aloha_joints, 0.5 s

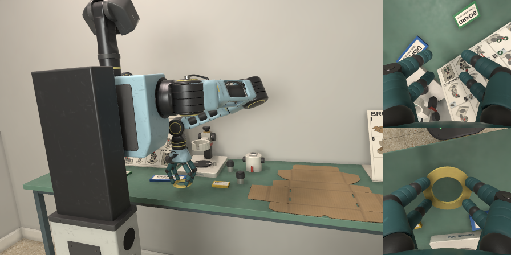R joints 90 38 -119 134 69 -70 19, 285 -103 841, 0 0 -100, 17 98 0, 46, tips 19 -30 130, 19 32 131, -19 31 131, -19 -32 131. L joints 83 52 -72 111 91 -104 -70, 440 196 1030, 0 0 -100, 63 78 0, 39, tips 19 27 131, 19 -28 131, -19 -28 131, -19 27 131. Torso joints 703. Base. Camera -652 -505 1262, 92 34 -20, 33 -94 -7
[1.454, 0.899, -1.248, 1.944, 1.583, -1.812, -1.215, 0.35, 0.019, 0.027, 0.131, 0.019, -0.028, 0.131, -0.019, -0.028, 0.131, -0.019, 0.027, 0.131, 1.564, 0.664, -2.070, 2.330, 1.200, -1.221, 0.339, 0.42, 0.019, -0.030, 0.130, 0.019, 0.032, 0.131, -0.019, 0.031, 0.131, -0.019, -0.032, 0.131, 0.703, 0.000, 0.000, 0.000]

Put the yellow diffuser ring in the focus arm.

[1.454, 0.899, -1.249, 1.943, 1.582, -1.812, -1.216, 0.34, 0.019, 0.027, 0.131, 0.019, -0.028, 0.131, -0.019, -0.028, 0.131, -0.019, 0.028, 0.131, 1.698, 0.710, -1.918, 2.258, 1.473, -1.308, 0.114, 0.28, 0.018, -0.009, 0.124, 0.019, -0.001, 0.120, -0.019, -0.001, 0.120, -0.019, 0.001, 0.119, 0.703, 0.000, 0.000, 0.000]
